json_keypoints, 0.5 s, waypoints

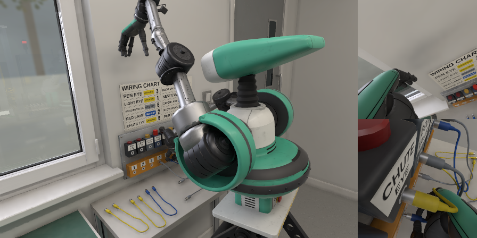R 556 -237 84, 42 15 -89, -23 -94 -27, 1, tips 16 35 106, 19 57 108, 6 45 63, -10 43 56, -22 41 51. L 514 -20 691, 3 0 -100, -100 0 -3, 96, tips 15 12 123, 21 -106 124, 4 -106 125, -13 -107 122, -28 -104 102. Base. Camera -227 649 666, 60 -75 -27, -79 -61 -5
{"right": {"points": [504.7, -255.4, 191.4, 558.1, -227.5, 87.1, 553.3, -247.3, 81.5], "thumb": [15.6, 34.7, 106.3], "index": [18.9, 56.8, 107.9], "middle": [6.2, 44.9, 63.2], "ring": [-10.2, 42.9, 55.9], "little": [-21.7, 41.3, 51.2]}, "left": {"points": [509.7, -19.6, 810.5, 455.7, -19.7, 688.6, 571.7, -20.0, 692.4], "thumb": [15.0, 12.0, 123.1], "index": [21.1, -105.6, 124.2], "middle": [4.0, -106.2, 125.3], "ring": [-12.6, -106.9, 121.5], "little": [-28.2, -104.4, 102.2]}, "base": [0.0, 0.0, 0.000]}

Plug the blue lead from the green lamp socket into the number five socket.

{"right": {"points": [508.0, -255.5, 192.4, 565.1, -228.2, 90.0, 560.8, -247.0, 84.5], "thumb": [20.3, 57.0, 91.9], "index": [23.2, 36.3, 93.4], "middle": [6.2, 45.0, 63.2], "ring": [-10.6, 42.5, 56.1], "little": [-20.6, 39.7, 52.5]}, "left": {"points": [510.7, -19.5, 810.1, 456.7, -19.6, 688.3, 572.6, -19.9, 692.0]}, "base": [-0.1, -0.2, 0.000]}
